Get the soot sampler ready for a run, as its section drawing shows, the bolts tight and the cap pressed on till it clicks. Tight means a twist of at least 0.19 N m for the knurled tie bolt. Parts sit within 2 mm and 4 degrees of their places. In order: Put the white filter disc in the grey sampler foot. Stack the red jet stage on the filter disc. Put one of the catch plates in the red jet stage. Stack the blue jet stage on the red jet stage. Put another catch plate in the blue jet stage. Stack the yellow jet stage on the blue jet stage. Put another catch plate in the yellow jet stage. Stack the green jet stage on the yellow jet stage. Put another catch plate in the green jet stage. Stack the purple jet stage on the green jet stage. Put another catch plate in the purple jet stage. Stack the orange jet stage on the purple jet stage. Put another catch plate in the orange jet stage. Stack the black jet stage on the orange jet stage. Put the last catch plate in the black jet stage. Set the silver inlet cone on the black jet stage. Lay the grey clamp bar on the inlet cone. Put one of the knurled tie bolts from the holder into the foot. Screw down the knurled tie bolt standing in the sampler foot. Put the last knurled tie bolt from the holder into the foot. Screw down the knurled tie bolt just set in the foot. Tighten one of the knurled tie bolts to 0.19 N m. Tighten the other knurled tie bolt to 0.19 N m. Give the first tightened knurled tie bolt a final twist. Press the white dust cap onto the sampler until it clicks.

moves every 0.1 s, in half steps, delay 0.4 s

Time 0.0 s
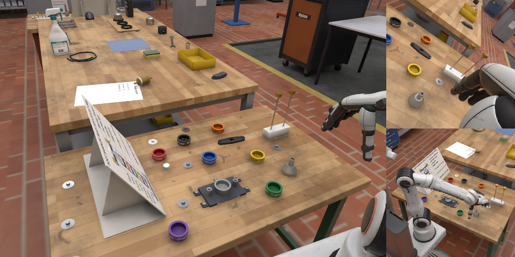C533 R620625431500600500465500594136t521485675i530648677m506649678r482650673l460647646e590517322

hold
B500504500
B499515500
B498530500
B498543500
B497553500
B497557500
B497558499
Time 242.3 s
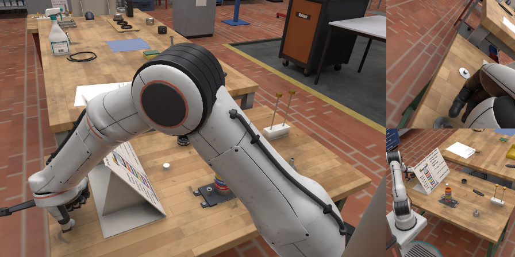C533 R410677391501600500462500592005t525547655i525586657m509561606r486557594l470556584e497541338

R503504501
R502502499
hold
R504500498
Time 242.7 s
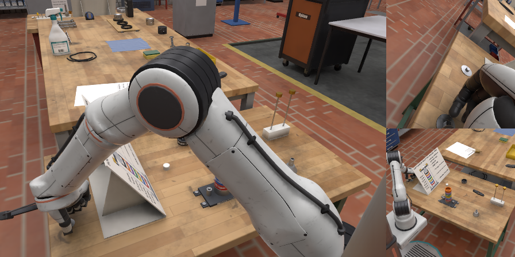C533 R410680391501600500462500593005t525547655i525586657m509561606r486557594l470556584e496542338

R502500499
R502500499
R502500499
hold
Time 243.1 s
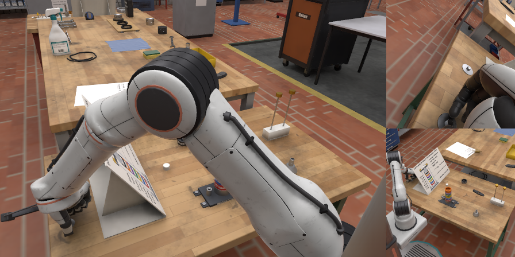C533 R410681391501600500462500592005t525547655i525586657m509561606r486557594l470556584e495543339

hold
Rt499503500i500497500
Rt500505500i501495500
Rt500505500
Rt500504500i500495500
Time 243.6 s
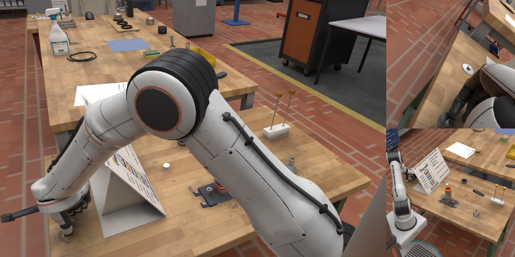C533 R410681391501600500462500593005t525547655i525586657m509561606r486557594l470556584e495543339

Rt500498500i500495500
Rt500500499i500498499m500500499r500500499
Rm500500496r500500496l500500497
Rt500504499i500498499m500500495l501500496
Rm500500495r500500496
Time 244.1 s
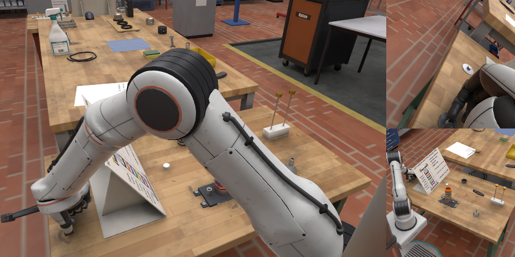C533 R410681391501600500462500593000t524552655i526582657m509561606r486557594l470556584e495543339

Rm500500496r500501496l500501497
Rm500501497
Rr499501497l500501498
R502496499m500501498
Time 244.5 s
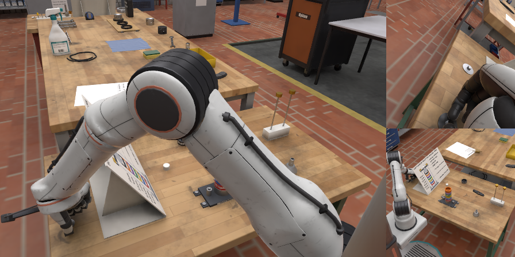C533 R410682391501600500462500593000t524551655i526580656m509561602r486557591l470556582e495543339

R502492499
R502486499
R502480499
R503474501t500502499i500498499
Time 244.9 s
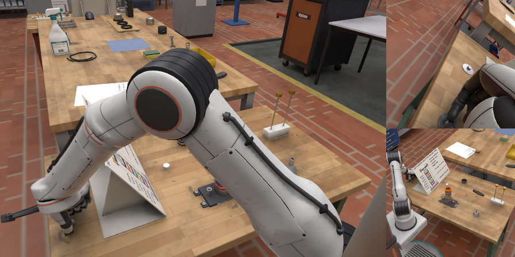C533 R410681391501600500462500592000t524552655i526580657m509562598r486558587l470557579e495543339

R501472502
R500476500
R502480499
R502488499
